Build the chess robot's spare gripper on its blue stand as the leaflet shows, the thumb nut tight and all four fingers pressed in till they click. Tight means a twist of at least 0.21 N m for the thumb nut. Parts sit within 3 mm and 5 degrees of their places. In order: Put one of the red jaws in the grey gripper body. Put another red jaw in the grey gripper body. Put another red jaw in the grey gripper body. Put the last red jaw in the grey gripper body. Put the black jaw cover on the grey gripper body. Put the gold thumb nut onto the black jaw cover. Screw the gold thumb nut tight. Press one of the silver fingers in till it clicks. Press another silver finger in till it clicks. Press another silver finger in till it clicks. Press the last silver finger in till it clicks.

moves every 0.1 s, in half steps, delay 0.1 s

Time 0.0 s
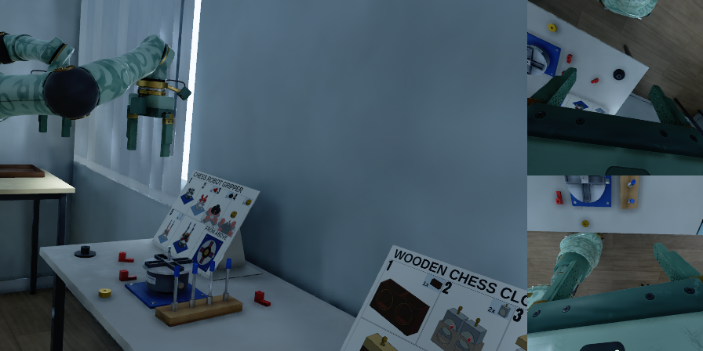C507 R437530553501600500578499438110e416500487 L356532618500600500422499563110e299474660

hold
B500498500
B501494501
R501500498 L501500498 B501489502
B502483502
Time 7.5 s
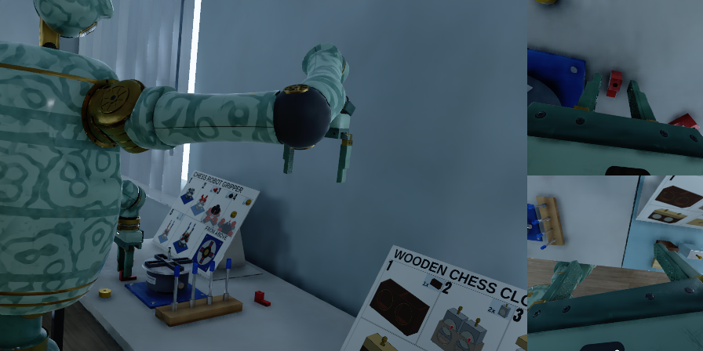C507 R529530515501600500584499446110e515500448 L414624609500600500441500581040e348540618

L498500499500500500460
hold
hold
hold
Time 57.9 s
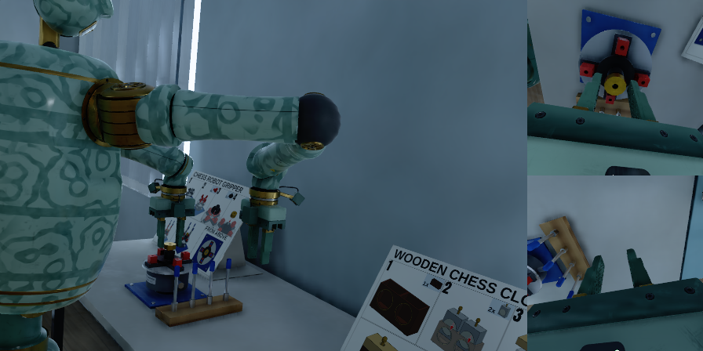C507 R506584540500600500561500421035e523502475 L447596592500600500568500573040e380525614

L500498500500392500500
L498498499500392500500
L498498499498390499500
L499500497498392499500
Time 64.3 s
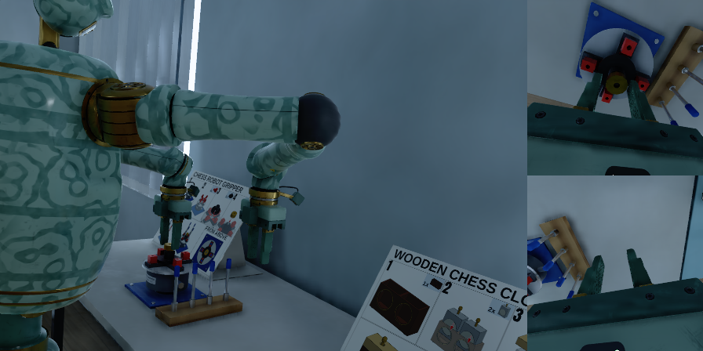C507 R506584540500600500561500421035e523502475 L447596592500600500583500444040e378532613

L500498500500392500500
L500498500500392500500
L500498500500390500500
L498500499500392500500
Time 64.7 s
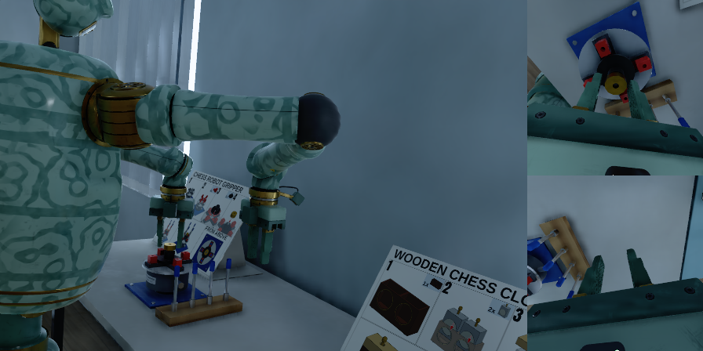C507 R506584540500600500561500421035e523502475 L447596592500600500598500521040e379528614

L499500497500392500500
L498498499499392502500
L500498500498390499500
L500498500500390500500
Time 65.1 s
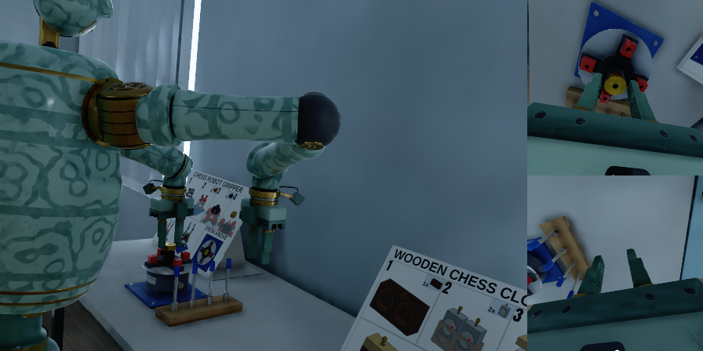C507 R506584540500600500561500421035e523502475 L447596592500600500553500585040e380525614

L500498500500392500500
L501500498500390500500
L498500499500390500500
L498498499498392499500
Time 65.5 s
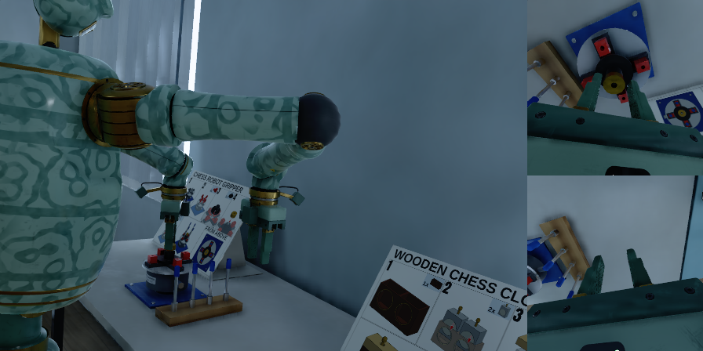C507 R506584540500600500561500421035e523502475 L447596592500600500475500597040e381521614

L500498500498392499500
L500498500500392500500
L500498500500390500500
L499500497500392500500
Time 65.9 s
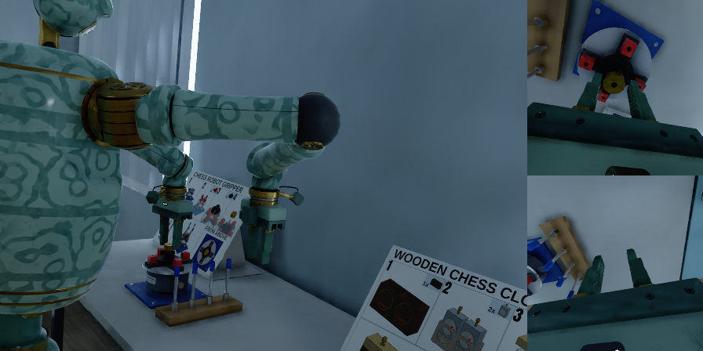C507 R506584540500600500561500421035e523502475 L447596592500600500413500549040e383516614

L498500499500392500500
L498498499500396500500
L500498500498422499500
L500498500498454499500
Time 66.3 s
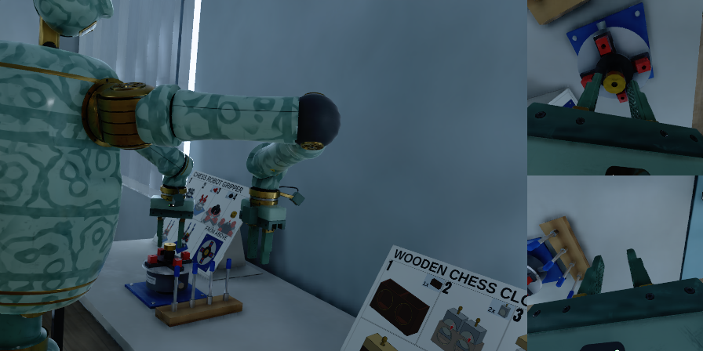C507 R506584540500600500561500421035e523502475 L447596592500600500403500475040e384512614

L500500500500480500500
hold
hold
L498498499500500500460
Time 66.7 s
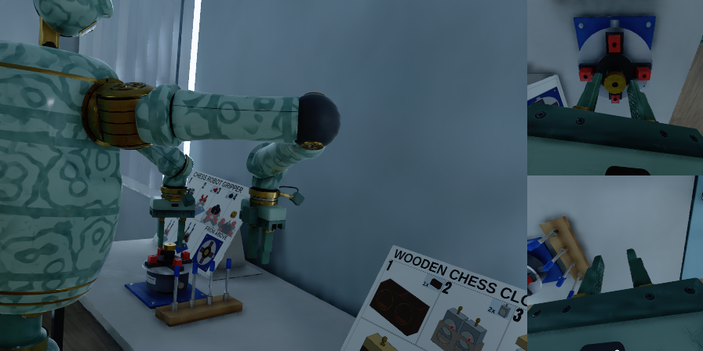C507 R506584540500600500561500421035e523502475 L447596592500600500408500462040e384512614

hold
hold
hold
L498498499500508500500
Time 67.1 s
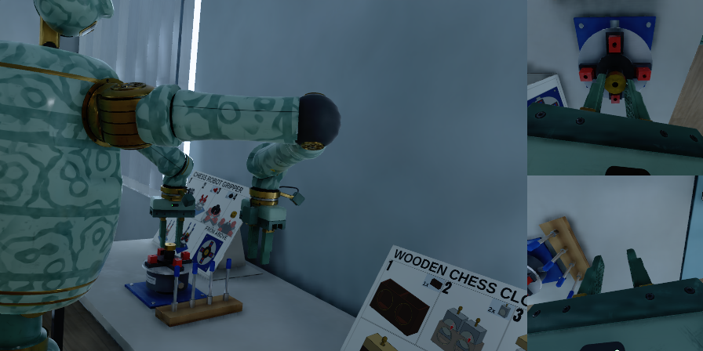C507 R506584540500600500561500421035e523502475 L447596592500600500408500461029e384512614

L498500499500546500500
L498500499500588500500
L498500499500606500500
L498500499500610500500
